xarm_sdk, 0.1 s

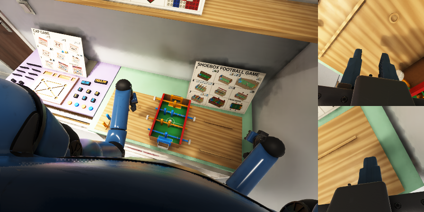R 428 -383 196, 47 -16 -87, -31 -95 1, 0. L 451 304 124, 0 0 -100, 54 -84 0, 32. Base. Camera 93 18 923, 46 13 -88, 28 -96 0
right.set_servo_cartesian([428.4, -382.5, 196.4, 179.6, -29.9, -17.8])
right.set_gripper_position(0)
left.set_servo_cartesian([451.3, 303.6, 124.3, 179.8, -0.1, 32.5])
left.set_gripper_position(290)
base.move(0.0, 0.0, 0.0)

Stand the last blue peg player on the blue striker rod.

right.set_servo_cartesian([428.6, -382.7, 196.3, 179.6, -29.9, -17.8])
right.set_gripper_position(1)
left.set_servo_cartesian([422.4, 359.0, 121.3, 180.4, 0.3, 20.6])
base.move(0.1, 0.2, 0.0)
